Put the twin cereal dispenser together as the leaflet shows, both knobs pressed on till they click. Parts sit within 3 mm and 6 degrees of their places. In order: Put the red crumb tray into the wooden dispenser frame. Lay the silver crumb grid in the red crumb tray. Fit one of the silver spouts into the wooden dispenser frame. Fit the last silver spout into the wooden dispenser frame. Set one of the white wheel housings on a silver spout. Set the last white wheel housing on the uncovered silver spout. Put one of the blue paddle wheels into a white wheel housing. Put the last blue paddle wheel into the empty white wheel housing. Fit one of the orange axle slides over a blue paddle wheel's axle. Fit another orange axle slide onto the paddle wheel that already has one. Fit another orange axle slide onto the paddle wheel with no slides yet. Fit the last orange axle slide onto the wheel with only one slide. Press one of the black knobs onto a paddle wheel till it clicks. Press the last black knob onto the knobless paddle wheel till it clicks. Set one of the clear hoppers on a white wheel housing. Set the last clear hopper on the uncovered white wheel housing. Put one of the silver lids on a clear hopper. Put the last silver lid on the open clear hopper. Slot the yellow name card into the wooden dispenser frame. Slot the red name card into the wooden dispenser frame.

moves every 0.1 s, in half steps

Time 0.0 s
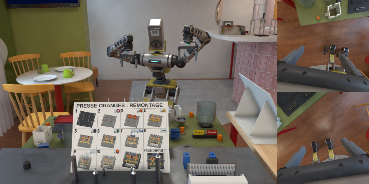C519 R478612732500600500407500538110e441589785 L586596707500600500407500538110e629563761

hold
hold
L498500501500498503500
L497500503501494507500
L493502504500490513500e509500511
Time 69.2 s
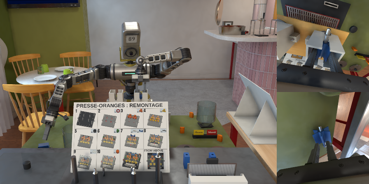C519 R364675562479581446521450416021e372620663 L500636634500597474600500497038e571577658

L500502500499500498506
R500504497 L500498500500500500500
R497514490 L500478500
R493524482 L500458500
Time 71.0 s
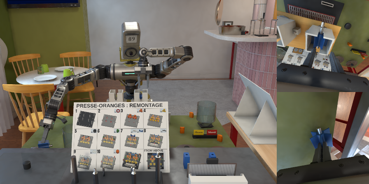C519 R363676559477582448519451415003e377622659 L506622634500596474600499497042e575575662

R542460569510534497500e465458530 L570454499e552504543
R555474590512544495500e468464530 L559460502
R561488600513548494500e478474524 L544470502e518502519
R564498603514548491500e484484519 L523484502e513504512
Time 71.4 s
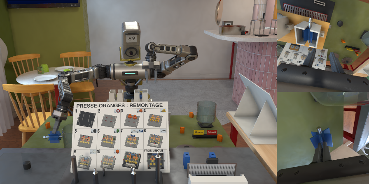C519 R375671578466587464490458410003e370615665 L517615634500596474600499497042e584576670

R565500605514548491500e487490516 L508494501
R569500607514546488500e492494509
R572500607512546490500e494494508
R572498607511544488500e494496508
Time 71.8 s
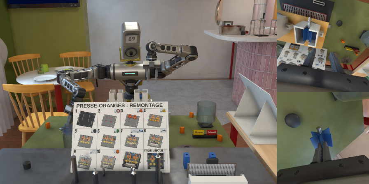C519 R390671600464592482458467416003e368613668 L518614634500596474600499497042e585576670

R569496604509542489500e494498508
R558498587508536491500e495498507
R543498566506526492500
R524500537503514495500
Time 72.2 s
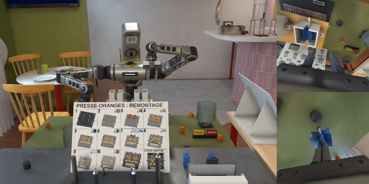C519 R401671617467594494438474426003e367613669 L518614634500596474600499497042e585577670

hold
R501502502502502499500
hold
R502498499 L500500500
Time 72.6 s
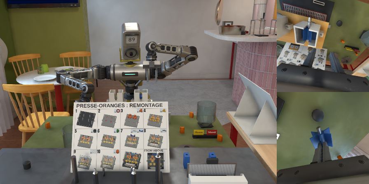C519 R401671617468595495437475427003e367613670 L518614634500596474600499497042e584577670

R502490499e502492499 L500492500e500492500
R500476500e500476500 L500478500e500476500
R500462500e500462500 L500462500e500462500
R500450500e500454500 L500450500e497454500
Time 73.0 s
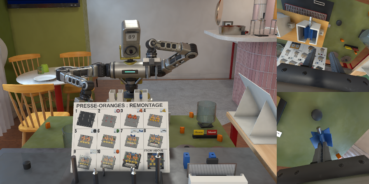C519 R401665617468595495437475427003e367608669 L518608634500596474600499497042e584573670

R500446500e500452500 L500444500e497454500
R500452500e500456500 L500452500e497456500
R500456500e500458500 L500458500e500458500
R500458500e500458500 L500460500e500458500
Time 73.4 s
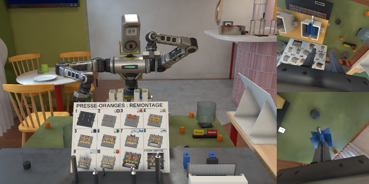C519 R401654617468595495437475427003e367599669 L517598634500596474600499497042e584563670

R500460500e500458500 L501460502e500458500
R500460500e500458500 L501458502e500458500
R500462500e500460500 L500462500e500458500
R500474500e500466500 L500474500e502466499
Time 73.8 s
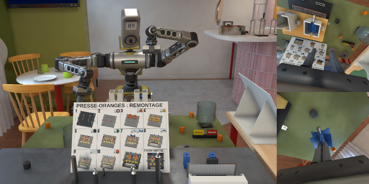C519 R401646617468595495437475427003e367590669 L517590634500596474600499497042e584554671

hold
hold
hold
hold
hold
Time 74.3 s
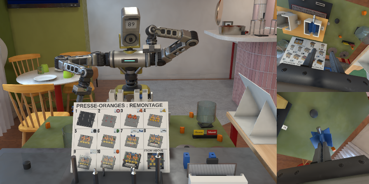C519 R401646617468595495437475427003e367588669 L518589634500596474600499497042e585552670

R526468509504514499500
R557440518510530497500
R584422526513540494500e548454454 L500500500
R595420532515546493500e556428458
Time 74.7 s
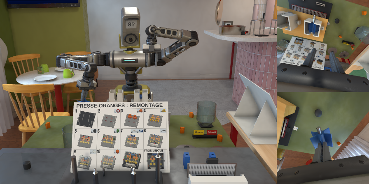C519 R412636620470595506424480438003e373583663 L518589634500596474600499497042e584552670

R599418539515548493500e559406471
R598418545515548490500e557410483
R598420545512548490500e551434489
R601426543509546489500e547456487
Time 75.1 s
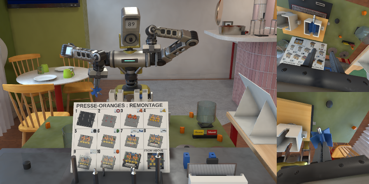C519 R432619629482595524406490467003e384566659 L517589634500596474600499497042e584552670

R612444539509544489500e550468481
R618466534509542489500e554478478
R601496527508536491500e543492479
R576520519505528490500
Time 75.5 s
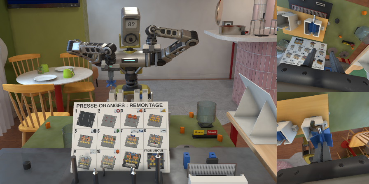C519 R455611636496594533400498495003e395561654 L518589634500596474600499497042e584552670

R540520510503516495500
L500500500
hold
hold
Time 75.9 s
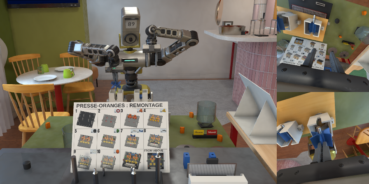C519 R460614638501594535400500503003e397562653 L517589634500596474600499497042e585552670

R499514498499500498500
R500526497
R500536497
R499540498
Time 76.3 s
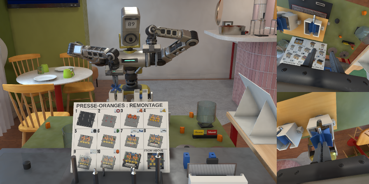C519 R460620637501594534400500503003e396564652 L517589634500596474600499497042e585552670

R499544498
R499542498
R500540500
R501536502e502510496
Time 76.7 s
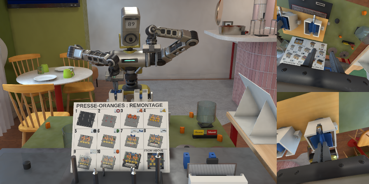C519 R460628637501594534400501503003e395569651 L517589634500596474600499497042e585552670

R501532502498502501500
R501528502
R500524500500500500500
R497522500
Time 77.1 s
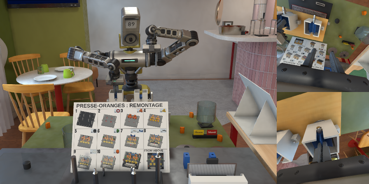C519 R460634637501594534400500503003e396570650 L517589634500596474600499497042e585552670

R499512498
hold
hold
R500500500
R500500500500500500515
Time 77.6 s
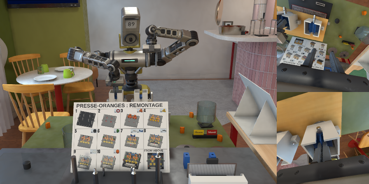C519 R460635637501594534400500503003e396571650 L517589634500596474600499497042e584552670

R500498500
R500490500 L502500499500496500500
R500460500 L516506494506480500500
R493432498500496500500 L532512486508460501500
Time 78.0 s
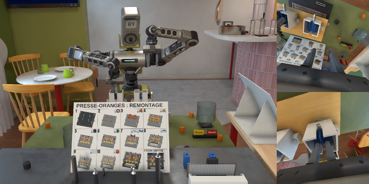C519 R460630637501594534400500503018e396570650 L520590633502597476600499507042e585552670

R455440496497478497500e473474523 L544520481511446501500
R411466494496456495500e445490534 L547528478511442504500
R384496493496446495500e429512539 L549540477511440504500
R377516491495442494500e425524545 L552548475511440504500
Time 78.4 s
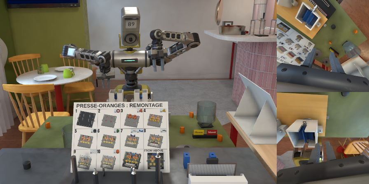C519 R441624636495595530404503472018e386568657 L530597628508599487588499548042e587555670

R379536490495440494500e427534546 L555552475511440507500
R382550490496440495504e434538546 L555550475509440508500
R394566490496440495500e444542542 L553548476508440509500
R404578489496440495508e451544541 L550548476508440509503
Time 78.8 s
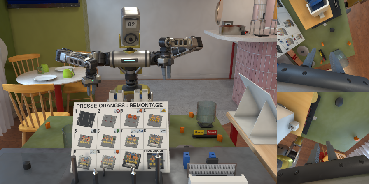C519 R418636634488597523425506434026e371576667 L541608623505600497558500581042e592561671

R416588490496440495500e458540541 L551548473505440509500
R424596494495438494503 L551550473505442509495
R428600493495438494500 L551548473503442510500e520528512
R430602494496440493504 L548546473502440512495e520524514
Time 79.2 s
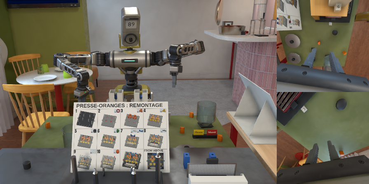C519 R401656632484598513462506408033e363585675 L552618617498600501518499598039e596568673

R427598494496440493500 L548546473500440513500e519524516
R425592495496440493500 L548550473499440511500e519526516
R422574498498440491500 L549548471498440513500e517528514
R416554503498438491500 L549548469496442511500e517526517
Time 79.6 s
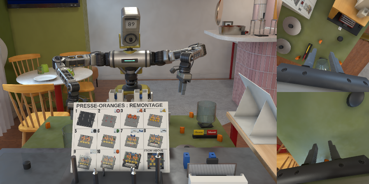C519 R385674631486599505505506400033e358591684 L562628611489599498474499596039e600573677

R409534507498438491500 L551548467495442510500e513524512
R404518510498440491505 L551546467493440511497e513522515
R398504513499440490500 L551546467493440511507
R395496513499440490497 L551546467492440509500
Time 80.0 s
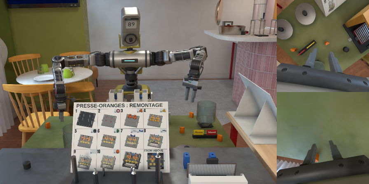C519 R364677634492600500547503412038e353593697 L573639604484598488435499576036e603578679

R397498511501440492500 L553548466491440508500
R403502512502440493500 L555548466490440506500
R417506513504446492500 L558548467490442506500
R434508511502456493500 L561548467488442505500
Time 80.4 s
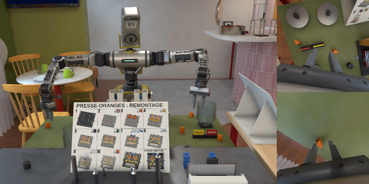C519 R345678637499600499578500438035e352594703 L585649597488596474409499541036e604583681

R461506507500474497500 L561550467487440503500
R486502502 L557550468487440503500
R499500498501498502500 L555548469487440500500
L556548471486440499500e496520485
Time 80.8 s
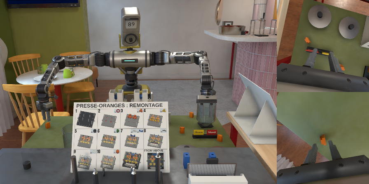C519 R341678637500600500583500444035e352594702 L597659590501593463400500498036e604586679

L558548469487440498500e492524481
L559548471487440498500e485520470
R500500500 L556550471488440495500
Re501500502 L552554475488442495500e475528458
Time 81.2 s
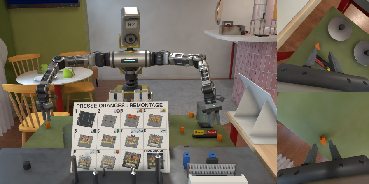C519 R341679637500600500583500444035e352594702 L610670584520589459410500456036e601591673

L544554481490448495500e472532458
L535546486493458495500e472528461
L519526492496474495500e481518474
hold
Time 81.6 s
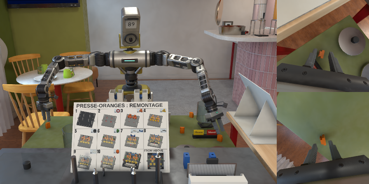C519 R341679637500600500583500444035e352594702 L616678581533587463425500434036e596596666

hold
hold
L502512499500504500500
L503526497
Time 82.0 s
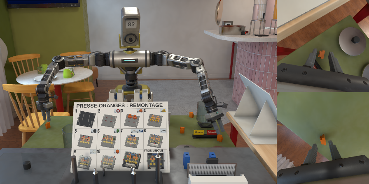C519 R341678637500600500583500444035e352594702 L616680581532587462424500435036e595597666

L502532499
L500528500500502500500
L500516500
hold
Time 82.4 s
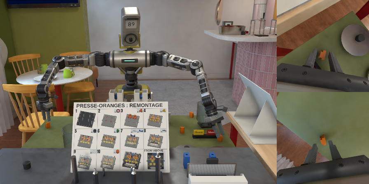C519 R341678637500600500583500444035e352594702 L616684581532587462423500436036e594600664

hold
L501500502499500498472
hold
L500500500500500500500
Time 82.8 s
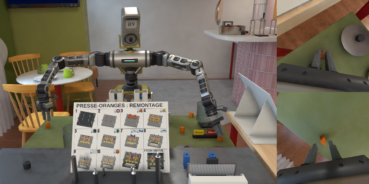C519 R341678637500600500583500444035e352594702 L616684581533586461423500436014e594600664

hold
hold
hold
L500480500
L494458500500502500500
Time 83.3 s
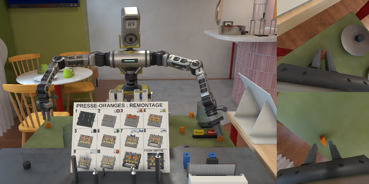C519 R341679637500600500583500444035e352594702 L616683581532586461423500436014e594599665

L465434498500514497500
L431424498500526494500
Re500500500 L405422496499534493500e517458523
L394428498499538493500e510464515
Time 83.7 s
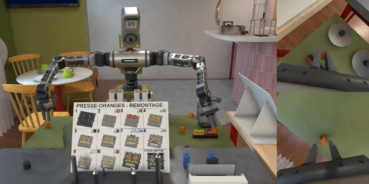C519 R341678637500600500583500444035e352594702 L604668581528585456414502449014e599591670

L386436505499540493500e506470510
L383440510499540493500e504476507
L381444517499542496500e502480506
L380446523499544498500e503478510
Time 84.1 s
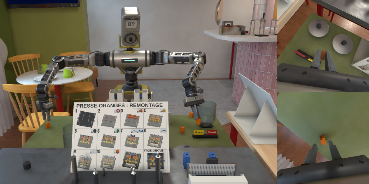C519 R341678637500600500583500444035e352594702 L579655583518583448403507477014e600586672

Re498500501 L381446530500544500500
L383446536502544499500
L383446536500546500500
L385450537501546502500
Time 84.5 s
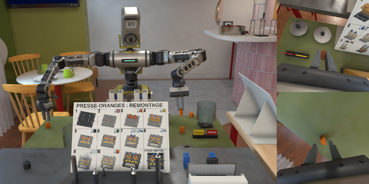C519 R341678637500600500583500444035e352594702 L554643590502583444401508509014e600581673

L381446535501546502500
L379446537500546500500
L379446537500544500500e475466474
L380444538501544502500e467462470
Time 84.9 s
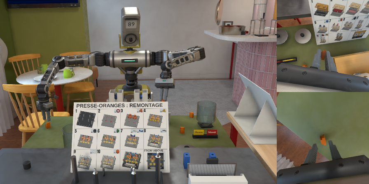C519 R341678637500600500583500444035e352594702 L529632598483583447409508541014e596576669

L382444540501546502500e463464469
L384448543501546502500e459468467
L385452550501548502500
L387456562503548500500
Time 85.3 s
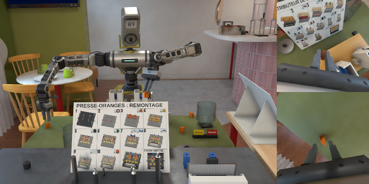C519 R341678637500600500583500444035e352594702 L504621608466584457428507569014e588569662

L392466573504550499500
L397474582506550500500e454478471
L400480590506552500500
L401482594507552499500
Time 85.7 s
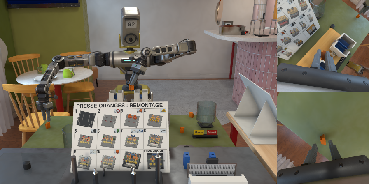C519 R341678637500600500583500444035e352594702 L482614625454585474458505591014e577564655

L401494594507554499500
L406506587507554499500e424502460
L426524568504546499500
L451536547503536500500
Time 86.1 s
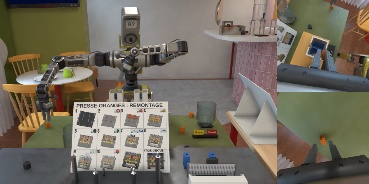C519 R341679637500600500583500444035e352594702 L463615643450587497495501600014e562564647

L475526523503520500500
hold
L500500500
hold
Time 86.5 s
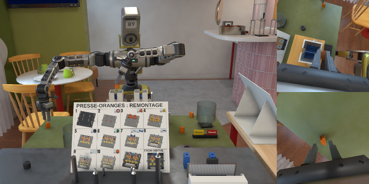C519 R341678637500600500583500444035e352594702 L459619646450587502504499600014e559567645

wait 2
L502502499
L497506497497500500500
L497510497
L499510498
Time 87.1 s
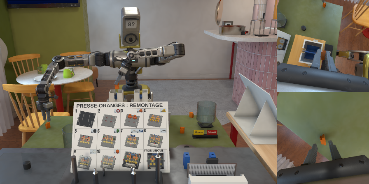C519 R341678637500600500583500444035e352594702 L459620645450587501503501600014e559567645

L499510498
L499512498
L500512500
L500514500
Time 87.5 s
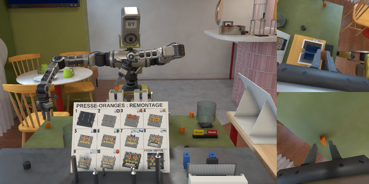C519 R341678637500600500583500444035e352594702 L459622645450587501504501600014e558568644

L500514500
L500512500
L500510500
L500510500
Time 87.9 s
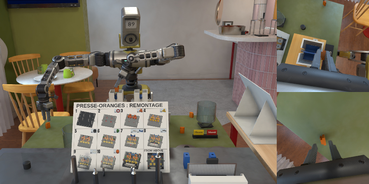C519 R341678637500600500583500444035e352594702 L459625645450587501503501600014e558569644

L500512500
L500512500
L502512499
L502510499
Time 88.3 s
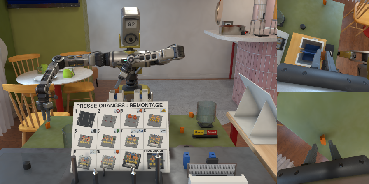C519 R341678637500600500583500444035e352594702 L459627645450587501503501600014e558570643

L502510499
L500512500
L500512500
L500512500500500500500e500498500
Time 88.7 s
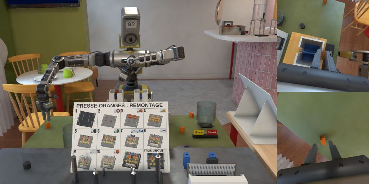C519 R341678637500600500583500444035e352594702 L459630645450587501503501600014e558572643

L500508500
hold
hold
hold
L500498500500500500514
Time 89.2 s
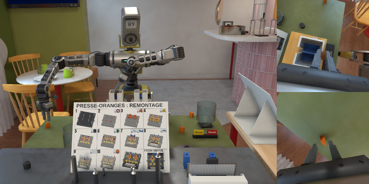C519 R341678637500600500583500444035e352594702 L459631645450587501503500600014e558571643

L500498500500500500512
hold
hold
R500502500 L500498500
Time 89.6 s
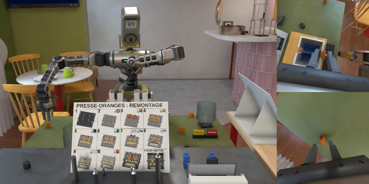C519 R341678637500600500583500444035e352594702 L459630645450587501503501600026e558571643

R500512500 L501484502
R501524502 L501468502
R501530502499498498500 L500464500
R501528502 L498470501
